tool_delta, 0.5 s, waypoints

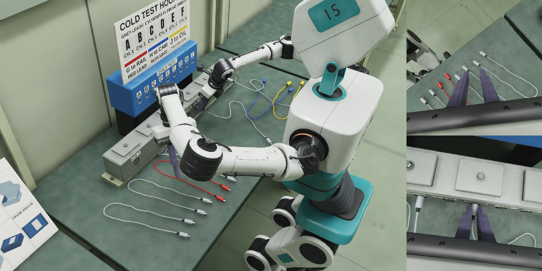R 5 1025 1288, -34 91 23, 56 0 83, 13. L -52 903 806, 16 93 -34, -90 0 -43, 27. Base. Camera 1103, 1 68 73, 100 -1 0

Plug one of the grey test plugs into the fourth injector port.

R497500498500499500514 L500500500 B500500500
